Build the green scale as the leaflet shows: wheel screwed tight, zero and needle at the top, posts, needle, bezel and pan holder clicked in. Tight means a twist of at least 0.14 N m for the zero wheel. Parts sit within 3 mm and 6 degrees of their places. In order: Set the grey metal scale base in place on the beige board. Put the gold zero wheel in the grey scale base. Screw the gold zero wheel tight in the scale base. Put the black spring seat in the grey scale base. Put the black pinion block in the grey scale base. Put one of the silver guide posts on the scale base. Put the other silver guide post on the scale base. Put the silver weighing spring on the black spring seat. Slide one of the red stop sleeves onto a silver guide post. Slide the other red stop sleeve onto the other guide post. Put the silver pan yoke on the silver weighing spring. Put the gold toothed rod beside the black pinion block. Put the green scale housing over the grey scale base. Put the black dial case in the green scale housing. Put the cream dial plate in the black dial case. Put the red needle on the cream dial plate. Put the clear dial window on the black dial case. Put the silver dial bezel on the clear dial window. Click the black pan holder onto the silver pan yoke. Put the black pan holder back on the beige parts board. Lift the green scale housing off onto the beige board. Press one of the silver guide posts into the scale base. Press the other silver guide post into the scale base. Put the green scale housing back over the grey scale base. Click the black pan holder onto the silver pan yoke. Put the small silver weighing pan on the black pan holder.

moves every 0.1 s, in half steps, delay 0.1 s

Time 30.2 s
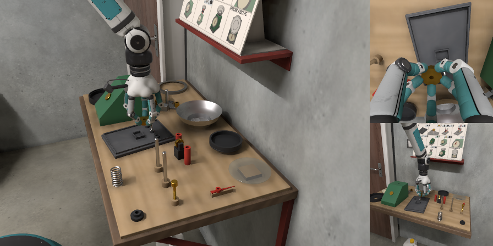C530 R468626482500600500553500585033t500476646i523492646m515520646r486520646l477492646e400487471

R513510545502482499500
R506506521502490499500
hold
Ri484504493l514507493
hold
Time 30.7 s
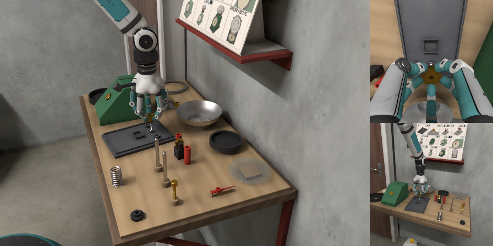C530 R471629491500600500542500591033t500476646i523492646m515520646r486519646l477492646e402492477

hold
hold
hold
R499498498
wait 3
R499500498
R500504500
R500506500
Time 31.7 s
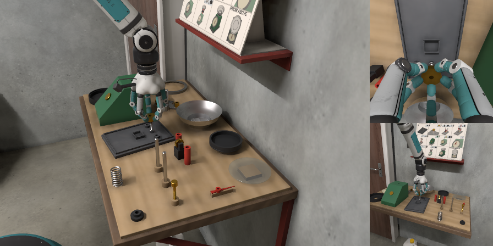C530 R471629491500600500542500591033t500476646i523492647m515520646r486519646l477492646e402492476

R501508502499500498500
R501508502i483504492m491488494
R500508500
R499508498
R497510499
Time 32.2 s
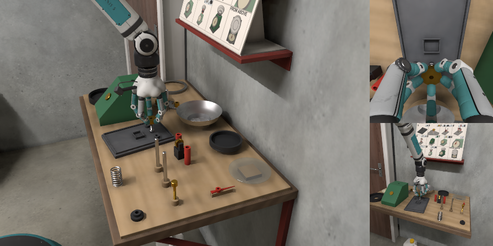C530 R472632491500600500542500591033t500476646i522492647m515520646r486519646l477492646e403494477

R497508499
hold
hold
hold
R499508498
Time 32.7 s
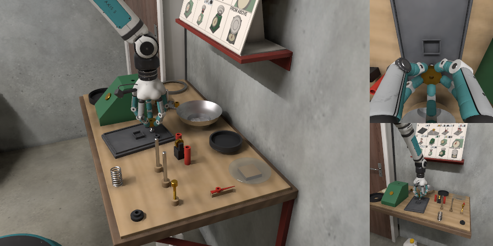C530 R471633491500600500542500591033t500476646i522492647m515520647r486519646l477492646e404495477

R499518498
R497520499
R497516499
R500508500
hold
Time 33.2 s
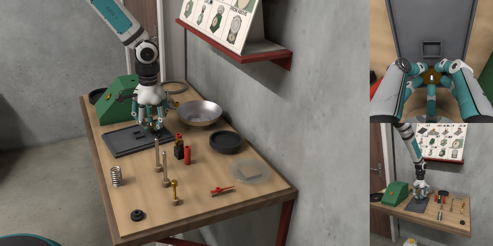C530 R471638491500600500542500591033t500476646i522492647m515520647r486520646l477492646e405499477

hold
R499496498500542500500t500512494i480505489m488485490r510483490l518508490
R499496498500582500500t500520488i469508479m481476481r517474481l529512481
R499496498500596500500t500525485i464510473m478472475r520470475l534513475
R499496498500598500500m478472476r520470475
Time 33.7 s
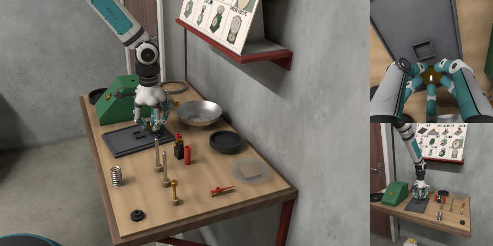C530 R471638491500600500574500568032t500476645i522492646m515520646r486519646l478492646e405499477

R499496498500598500500
R499496498500598500500
R499496498500598500500l533514475
R499494498500598500500
R499494498500598500500
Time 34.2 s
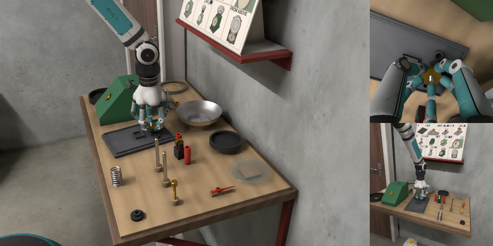C530 R471638491500600500598500482032t500476645i522492646m515520646r486519646l478492646e405499477

R499496498500598500500
R499494498500598500500
R499494498500598500500
R499494498500598500500
R499494498499598498500
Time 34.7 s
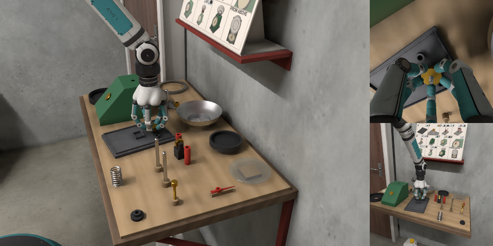C530 R471638491500600500545500411032t500476645i522492646m515519646r486519646l478492646e405499477

R499494498499598498500
R499494498500598500500
R499494498502600499500
R499494498500600500500
R499494498500598500500
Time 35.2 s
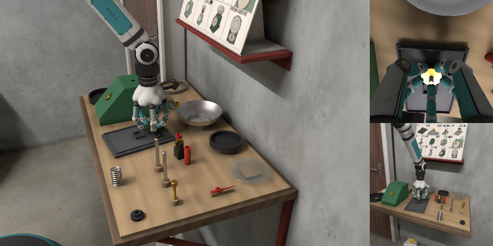C530 R471638491500600500455501411032t500476645i522492646m515519646r486519646l478492646e405499477

R499494498500590500500
R499494498500556500500
R499494498500520500500
hold
hold
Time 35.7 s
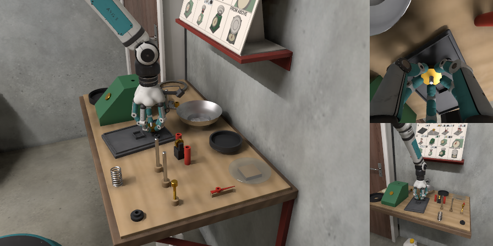C530 R472638491500600500416500446032t500476645i522492646m515519646r486519646l478492646e405499477

Rt500513493i480505489m487485490r511483489l519508489
R498492496t500501500i499500500m500499500r500499500l501500500
Rt500499500i501500500m501500500r500501500l499500500
Rm501500500
Rt500500499i500500499m500500499r500500499
R497496499500492500500t500500499i501500499m500501499r500500499l501500499
R497498499500456500500t500496500i505498500m502504500r498503499l497499499
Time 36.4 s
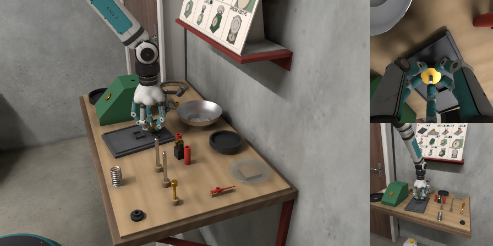C530 R472638491500600500416500446036t500474646i523492647m516521646r484521647l475491647e405499477

R497498499500416500500t500492500i508497500m504506500r495507499l492498499
R497500499500398500500t500493501r496506501l491499500
R497500499500394500500i505499500r497504501l494500500
R497498499500394500500m501502501l498500501
R499498498500394500500
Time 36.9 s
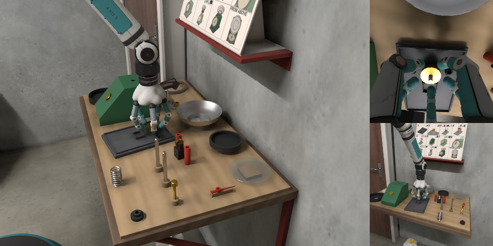C530 R472638491500600500473500404050t500467646i531489646m520526646r480527647l467489646e405499477

R499498498502394499500l501500500
R497498499502394499500
R497498499500394500500
R498498501499394498500
R500498500500394500500
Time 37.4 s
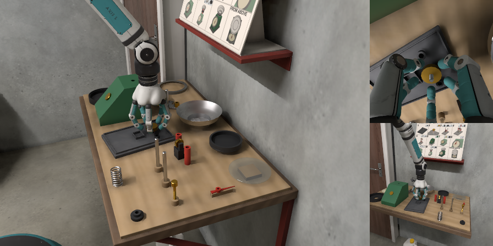C530 R471638491500600500567500425051t500466646i532490646m520527647r480527647l467489647e405499477

R499498498500394500500
R497498499500394500500
R497498499500394500500
R497498499500394500500
R499498498499394498500
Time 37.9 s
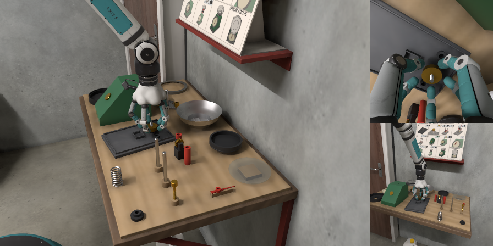C530 R471638491500600500599500516051t500466646i532490646m520527647r480527647l467489647e405499477

R499498498499394498500
R498498501500394500500
R498498501500394500500
R497498499500394500500
R497498499500394500500
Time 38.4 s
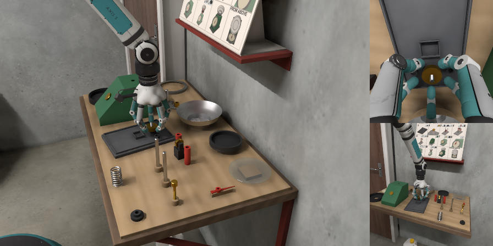C530 R472638491500600500549500587051t500466646i532490646m520527647r480527647l467489647e405499477

R499498498500394500500
R499498498500394500500
R497498499500394500500
R497498499501394497500
R497498499501394497500
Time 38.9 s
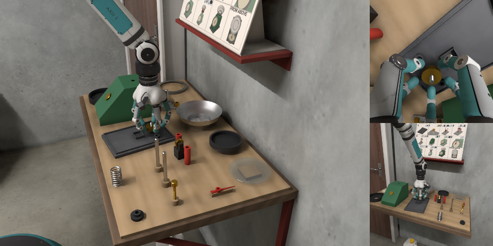C530 R472638491500600500444500583051t500466646i532490646m520527647r480527647l467489647e405499477

R499496498500394500500
R500498500500402500500
R498498501500440500500
R497498499500478500500
hold
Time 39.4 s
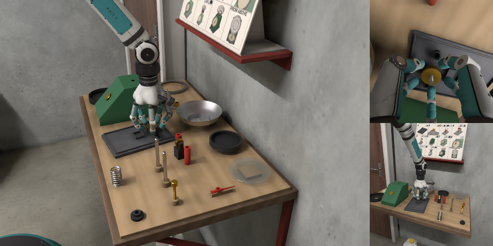C530 R472638491500600500401500512051t500466646i532490646m520527647r480527647l467489647e405499477

hold
R497502499t500501500i499500500m498498500r501499500l501501500
R497504499t500504500i496501500m496496500r503496500l505502500
Rt500504500m496495500
Rt500504500i496501500m497495500r503496500l505501500
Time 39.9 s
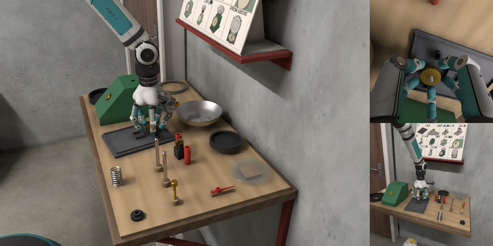C530 R471638491500600500401500510048t500467646i531490646m519526647r481526647l469490647e405499477

Rt500504500i496502500m497495500r503496500l505501500
R498498501500508500500t500504500i496502500m497495500r503496500l505501500
R500498500500544500500t500504500i496502500m496495500r503496500l505502500
R499498498500582500500t500504500i496501500m499499499r503496500l500500499
R499498498500598500500t500499500i496501500r500499499l499500499
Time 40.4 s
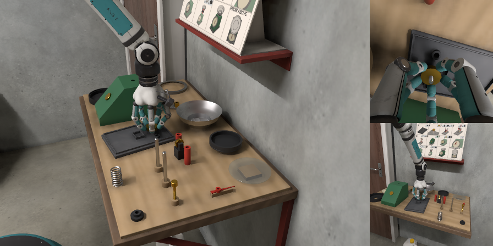C530 R471638491500600500403500524036t500474646i525492646m516520648r485521647l475492647e405499477

R499500498500602500500t500499500i495501500
R499500498500604500500t500504498i496501498m494494497r504493497l506502498
R500498500500604500500t500515493i482506490m485482489r513481489l521507490
R500498500500602500500t500524487i471510479m478472478r521471478l532510480
R500496500500602500500t500527484i466511474m476469472r523468472l535512475
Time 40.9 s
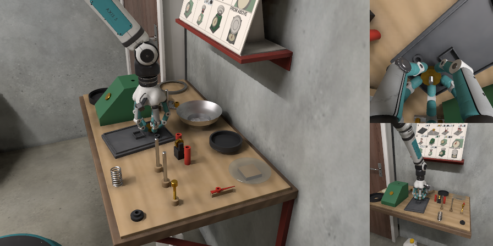C530 R471639491500600501464499593033t500475646i522493646m516519647r486520647l476492646e405499477

R499496498500602500500m475470473r522468473l533512476
R499496498500604500500i467510475
R499496498500604500500t500525485
R501496497500602500500l532513477
R501496497500602500500
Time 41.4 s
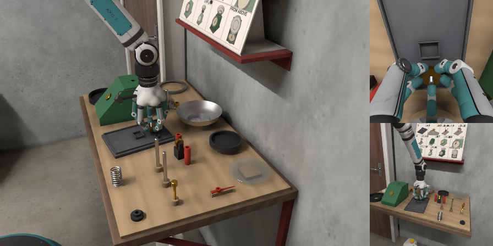C530 R471639491500600501556499583031t500477646i521493646m516518646r487520646l478492645e405499477

R501496497500602500500
R501496497500604500500
R501494497500604500500
R500494496500602500500
R500494496500602500500
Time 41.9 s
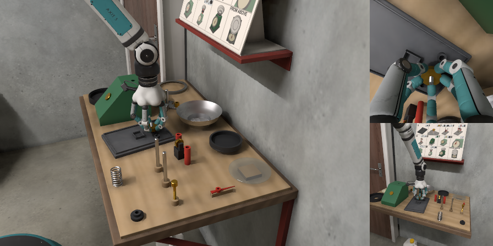C530 R471639491500600500600500501031t500477646i521493646m516517646r487520646l478492645e405499477

R498494496500604500500
R498494496502604499500i467510476m474472473
R498494496503602501500
R498494496501602502500
R498494496500604500500
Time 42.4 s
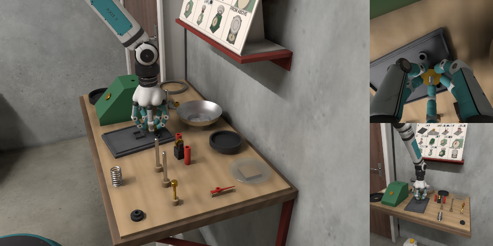C530 R472639491500600501557500418031t500476646i521493646m516517646r487520646l478492645e405499477

R498494496500604500500
R498494496500602500500
R498494496500602500500
R496494497500604500500m473472473r522469473l532515477
R496494497500604500500
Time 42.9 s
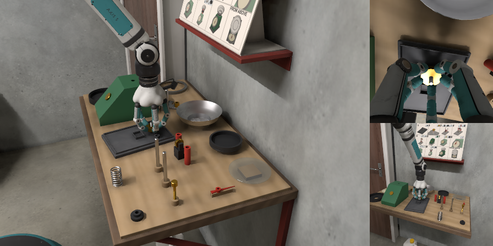C530 R472639491500600500465500406031t500476646i521493646m516517646r487520646l477492645e405499477

R496494497500602500500
R496494497500576500500
R496494497502534499500
R496494497500508500500
hold
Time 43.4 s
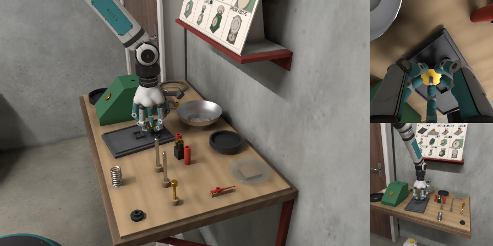C530 R472639491500600501411500454031t500476646i521493646m516517646r486520646l477492646e405499477

R497494499
Rt501524485i469509478m475472474r522470474l531514477
Rt500512494i484505491m486486490r512484490l516508491
R496490497t500499500i499500500m499500500r500499500l501500500
Ri501500500m500501500r500501500l499500500
Rr500501500
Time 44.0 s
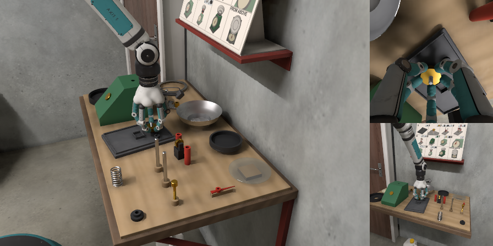C530 R472639491500600500411500454034t500474646i523492646m516518647r485520647l476490647e405499477

Rt500501499i500500499m500500499l500501499
Rt500500499i501500499m501501499r500501499l500501499
R497498499500474500500t500496499i506498499m503505499r497504499l496499499
R497498499500432500500t500491500i508497500m504508500r495506499l492499500
R497498499502404499500l491499500
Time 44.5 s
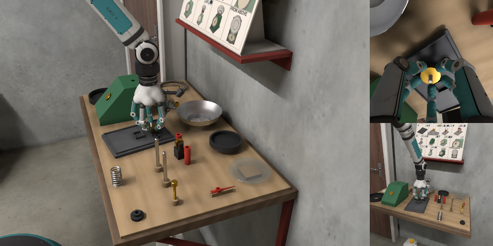C530 R471638491500600500419500442040t500471646i526492645m518521646r484523646l473490646e405499477

R498498501502398499500t500496501l495499501
R497498499500398500500i502499501m500502500l499500500
R497498499500396500500t500501500
R499498498500396500500l501500500
R499498498499398498500i501500500
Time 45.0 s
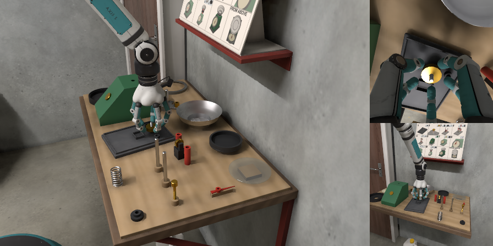C530 R471638491500600500502500400051t500466646i532489646m520527646r480527646l467489646e405499477

R498498501499398498500
R498498501500398500500
R499498498500398500500
R499498498500398500500
R497498499500398500500
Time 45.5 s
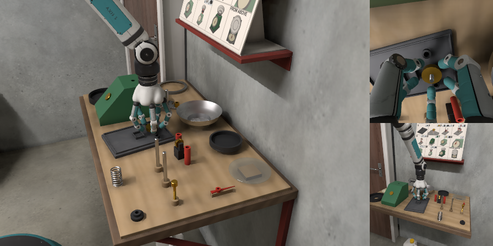C530 R471638491501600500583500445051t500466646i532489646m520527646r480527646l467489646e405499477

R497498499500396500500
R497498499500396500500
R499498498500398500500
R499498498500398500500
R498498501500398500500
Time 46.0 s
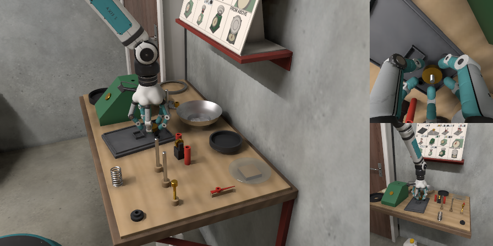C530 R471638491500600500593500537051t500466646i533489646m520527646r480527646l467489646e405499477

R498498501500398500500
R497498499500398500500
R499498498500396500500
R499498498499396498500
R497498499499398498500
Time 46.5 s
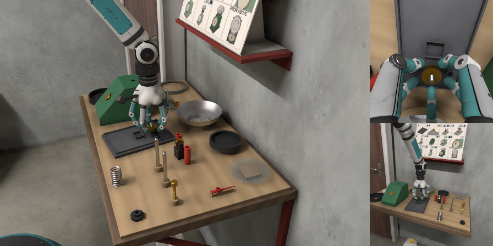C530 R471638491500600500521500598051t500466646i533489646m520527646r480527646l467489646e405499477

R497498499500398500500
R498498501500398500500
R499498498500398500500
R497498499500398500500
R497498499500398500500
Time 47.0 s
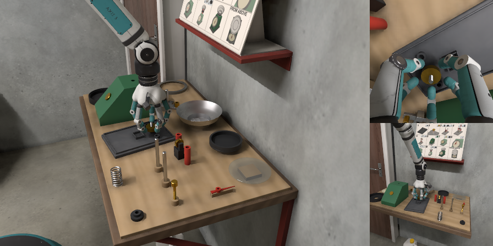C530 R471638491500600500432500573051t500466646i533489646m520527646r480527646l467489646e405499477

R498498501502396499500
R500498500502410499500
R499498498499450498500
R497498499499484498500
R497498499
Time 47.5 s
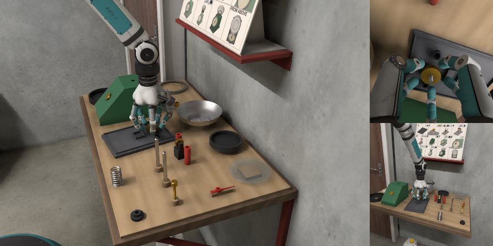C530 R471638491500600500401500511051t500466646i533489646m520527646r480527646l467489646e405499477

hold
Rt500502500i498501500m499499500r501499500l501501500
R499502498t500504500i496501500m497497500r502497500l504501500
Rt500504500
Rt500504500i496501500m497496500r502497500l504501500
R500500500t500504500i496502500m498496500r502497500l504502500
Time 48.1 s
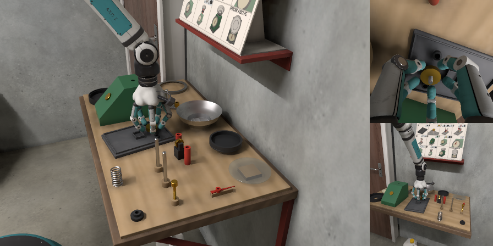C530 R471638491501600500401500511046t500469646i530490646m518525646r482525646l470490646e405499477

Rt500504500i496502500m498496500r502497500l504502500
R497498499500512500500t500504500i496502500m497496500r502497500l504502500
R497496499500550500500t500504500i495501500m497496500r502497500l504501500
R497498499500586500500t500504500i495501500m497496500r502497500l500499500
R497498499501602502500t500499500i495501500m499500500r499500500
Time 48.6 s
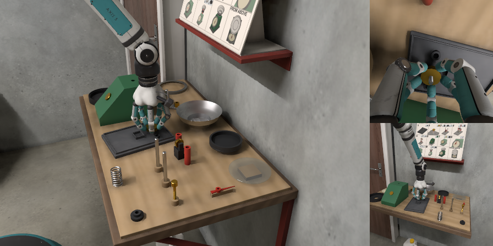C530 R472639491501600500404500527036t500475647i524492647m516520647r484522646l474492647e405499477

R499498498501604502500t500506497i492502496m494493495r505493496l510503496
R500500500500602500500t500516491i479507487m485481486r513482488l524508487
R500498500500602500500t500525485i469511477m478472476r520472478l534511478
R500496500500604500500t500526485i467511475m476470474r521470476l534512476
R500496500500604500500t500525485m476471474
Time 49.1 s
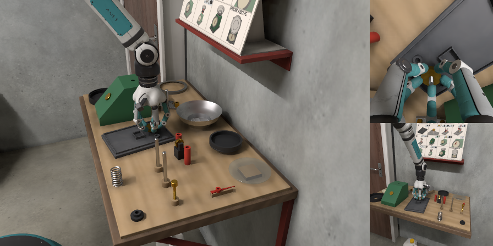C530 R471639491500600500467500594032t500477645i521493646m515518646r486521645l477492646e405500477

R500496500500602500500
R500496500500602500500l532512477
R502496499500602500500
R502496499500602500500
R501496497500604500500
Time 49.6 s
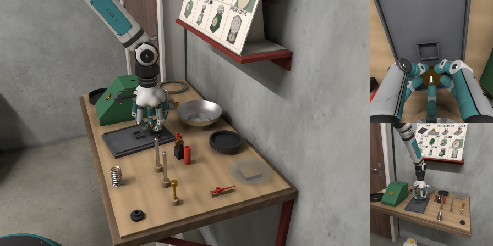C530 R471639491500600500559500581031t500478645i521494646m516518646r486521645l477492645e405500477

R501496497500604500500
R501496497500602500500
R501496497500602500500m475472474r519470476
R500496496500602500500
R500496496500604500500
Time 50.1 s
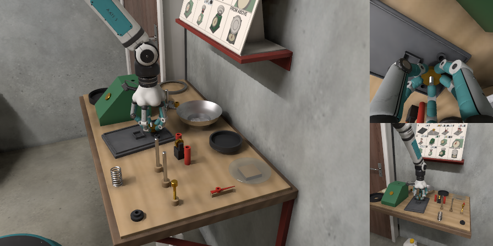C530 R471639491500600501600500497031t500478645i521494646m516518646r486521645l477492645e405500477

R500494496500604500500
R499494494500602500500m474473474l532513477
R499496494500602500500
R499494494500604500500
R497494495500604500500
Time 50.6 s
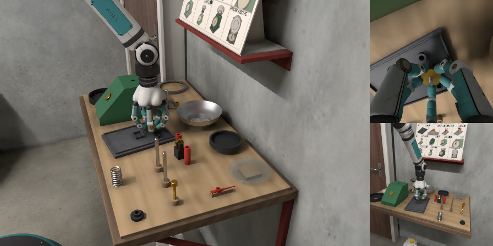C530 R472639492500600500554500416031t500477645i521494646m515518646r486520645l477492645e405499477

R497494495500602500500
R497494495500602500500
R497494495500602500500
R496494496501604502500l532515477
R496494496501604502500
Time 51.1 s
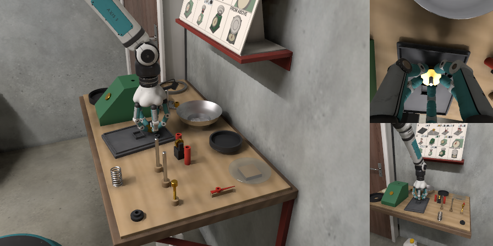C530 R472639491501600500461500408031t500477645i521494646m515518646r486520645l477491646e405500477

R496494496500600500500
R496494496500568500500
R495494498
R495494498500504500500
hold
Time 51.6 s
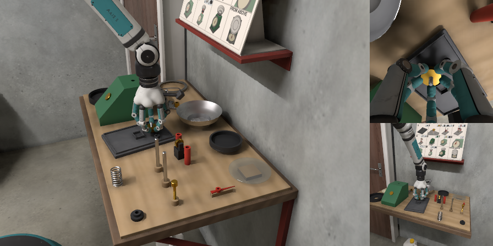C530 R472639491500600501411501454031t500477645i521494645m515518646r485520645l477491646e405500477

Rt500521488i472509481m479476480r518475481l528513481
Rt500509496i487504494m489490494r508488494l513506494
R493492499t500499500i499500500m499500500r500500501l500500501
R493492499i501500500m500501500r499500500l499500500
Rt500500499r500501499
Rt500501499i500501499m500501499r500501499l500501499
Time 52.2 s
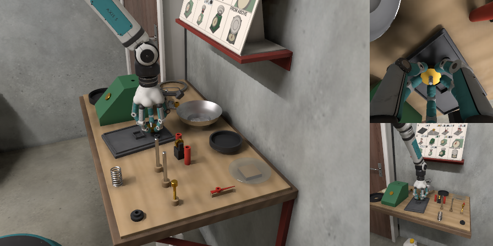C530 R472639491500600501411501454035t500474646i523493647m516519647r484521647l475490647e405499477

R495496498500496500500t500500499i501500499m501502499r499502499l499501499
R495498498500464500500t500495499i506498499m504506499r496505500l495499499
R497498499500422500500t500492499i509497499m504507500r496506500l492499499
R497498499500400500500t500492500i508497500m503506501r497504501l492499500
R500498500499396498500t500496501i504498501l496500501
